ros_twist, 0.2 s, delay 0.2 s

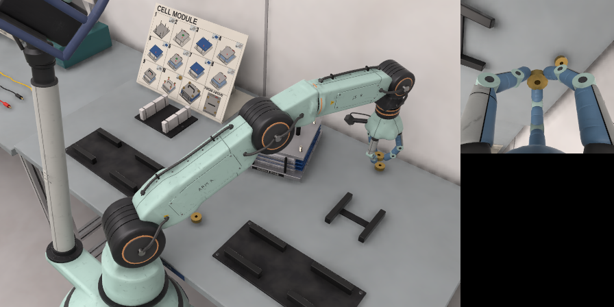R 600 -272 105, 5 -1 -100, 100 -5 5, 23, tips 0 -19 146, 16 9 146, -18 10 146. Base. Camera -400 -621 991, 56 50 -66, 65 -76 -2

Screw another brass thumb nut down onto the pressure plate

twist: {linear: {x: 0.076, y: 0.259, z: 0.008}, angular: {x: 0.04, y: 0.02, z: 1.27}}
gripper: {position: 0.008}
thumb: {thumb_x: 0.000, thumb_y: 0.000, thumb_z: 0.000}
index: {index_x: 0.000, index_y: 0.000, index_z: 0.000}
middle: {middle_x: 0.000, middle_y: 0.000, middle_z: 0.000}
cmd_vel: {linear: {x: 0.000, y: 0.000}, angular: {z: 0.00}}
